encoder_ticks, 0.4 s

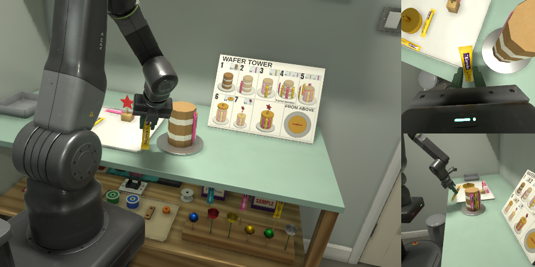R joints -3 27 110 45 30 -69, 455 58 113, 31 38 -87, 60 -79 -13, 23. Torso joints 430. Base. Camera -304 -429 561, 82 33 -46, 41 -91 9
2009,2351,3303,2565,2392,1259,23,430,0,0,2048

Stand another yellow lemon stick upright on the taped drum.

2238,2406,3273,2786,2546,802,18,430,0,0,2048
